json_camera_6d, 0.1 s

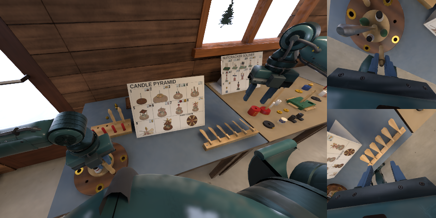R 363 -40 433, 0 73 68, 95 20 -22, 50. L -213 194 393, 1 72 69, 85 -37 38, 17. Base. Head -17 43. Camera 548, 0 -73 -69
{"right": {"position": [0.363, -0.040, 0.433], "rotation": [0.298, -0.651, 0.699, 0.955, 0.201, -0.220], "gripper": 0.050}, "left": {"position": [-0.213, 0.194, 0.393], "rotation": [-0.528, -0.586, 0.615, 0.849, -0.370, 0.377], "gripper": 0.017}, "base": [0.000, 0.000, 0.000], "head": [-0.299, 0.758]}

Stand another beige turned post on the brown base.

{"right": {"position": [0.363, -0.040, 0.433], "rotation": [0.298, -0.651, 0.699, 0.955, 0.201, -0.220], "gripper": 0.050}, "left": {"position": [-0.213, 0.197, 0.395], "rotation": [-0.529, -0.586, 0.614, 0.849, -0.370, 0.378], "gripper": 0.011}, "base": [0.000, 0.000, 0.000], "head": [-0.302, 0.758]}
